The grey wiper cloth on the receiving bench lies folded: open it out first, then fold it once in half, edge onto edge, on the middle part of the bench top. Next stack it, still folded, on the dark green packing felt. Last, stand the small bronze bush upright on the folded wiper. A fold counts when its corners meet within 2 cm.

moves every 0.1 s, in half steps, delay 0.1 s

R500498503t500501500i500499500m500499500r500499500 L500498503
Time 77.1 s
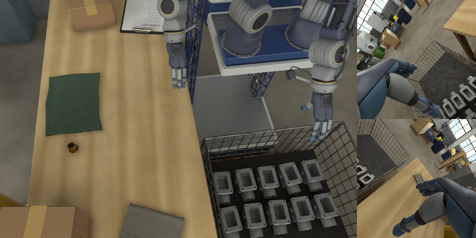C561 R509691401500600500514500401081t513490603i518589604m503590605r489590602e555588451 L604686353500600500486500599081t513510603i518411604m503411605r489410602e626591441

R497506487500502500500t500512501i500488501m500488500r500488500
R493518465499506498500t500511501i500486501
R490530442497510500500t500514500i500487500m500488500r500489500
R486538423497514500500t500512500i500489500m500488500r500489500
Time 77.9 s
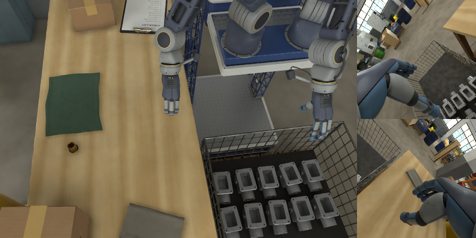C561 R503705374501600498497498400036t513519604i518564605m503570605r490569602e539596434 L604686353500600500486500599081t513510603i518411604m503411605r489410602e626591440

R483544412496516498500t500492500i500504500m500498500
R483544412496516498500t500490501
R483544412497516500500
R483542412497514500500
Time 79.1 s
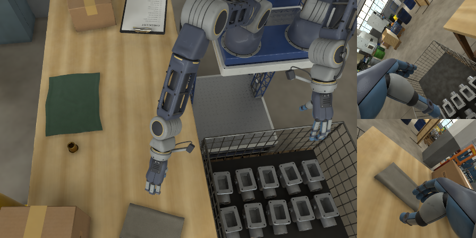C561 R493735317503600492464494407044t513511605i518568605m503567605r490568602e523633398 L604686353500600500486500599081t513510603i518411604m503411605r489410602e626591441

R484534427497514500500
R487530431497512500500
R491524446497510500500 L502498503
R494514466
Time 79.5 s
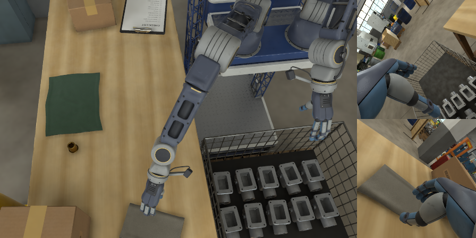C561 R490742302503600491456493410044t513511605i518568605m503567605r490568602e535647383 L604686353500600500486500599081t513510603i518411604m503411605r489410602e626591441

L501498502
hold
hold
hold
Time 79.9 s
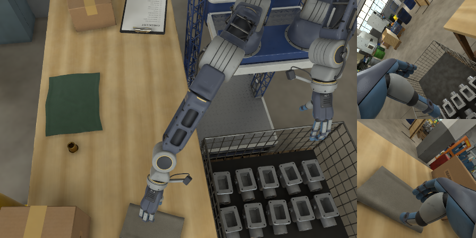C561 R490743300503599490455493411044t513511605i518568605m503567605r490568602e536650382 L604686353500600500486500599081t513510603i518411604m503411605r489410602e626591441

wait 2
R501494504 L501498504
hold
R500496503
R500498503
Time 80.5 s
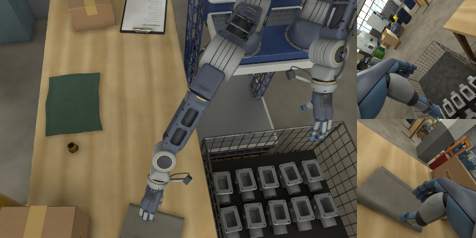C561 R489742301503599490455493411044t513511605i518568605m503567605r490568602e536649382 L604686353500600500486500599081t513510603i518411604m503411605r489410602e626591441

L501498502
R500500500
R499514488502502499500
R496530475505502496500
R497540467506500498500
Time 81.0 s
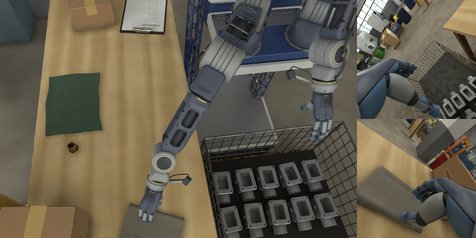C561 R489745299504600492455494411044t513511605i518568605m503567605r490568602e538656379 L604686353500600500486500599081t513510603i518411604m503411605r489410602e626591441

R497542467504500499500
R500538477503500498500
R499530488 L495500504
R498526497 L472506504
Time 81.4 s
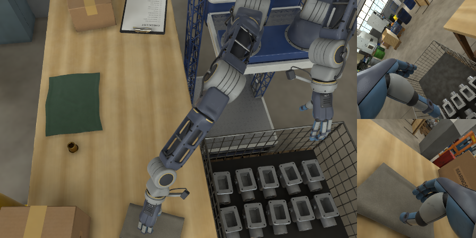C561 R488754292506600495455499411044t513511605i518568605m503567605r490568602e539672376 L604686353500600500486500599081t513510603i518411604m503411605r489410602e626591441

R498526501 L447514500
R501514502500500500500 L430520501
R501502504 L418522502
R497500525500504500500 L416524502
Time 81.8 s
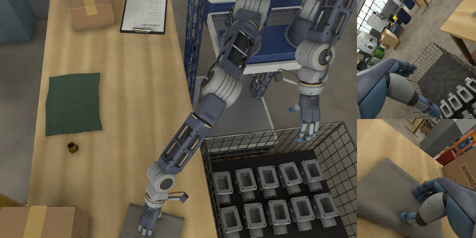C561 R488758292506600496455499411044t513511605i518568605m503567605r490568602e539675376 L592690353500600500486500599081t513510603i518411604m503411605r489410602e618595436

R492500549500508500500 L416524502
R493498569500512500500t499500500 L417522504
R493500579500512500500m500500501 L421522503
R496500566500510500500 L438518502498504501500
